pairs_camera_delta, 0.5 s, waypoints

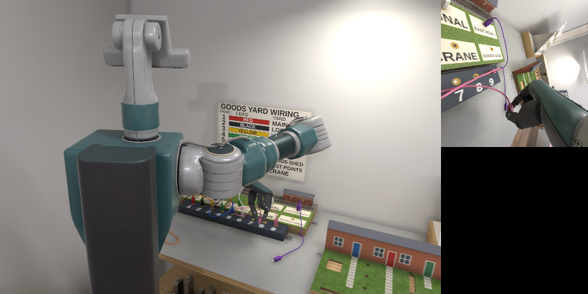R 136 238 1151, -3 98 -18, 100 3 -2, 1, tips 18 35 125, 16 57 126, 6 45 63, -10 42 57, -22 41 51. Camera 675, 2 -95 -30

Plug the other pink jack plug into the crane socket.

position x=+7 y=-43 z=+45 rotation rx=+26.8 ry=+15.7 rz=+0.3 grip=-1 thumb thumb_x=-1 thumb_y=+9 thumb_z=-3 index index_x=+1 index_y=-8 index_z=-2 middle middle_x=+0 middle_y=+0 middle_z=+1 ring ring_x=+0 ring_y=+1 ring_z=+1 little little_x=+0 little_y=+0 little_z=+0
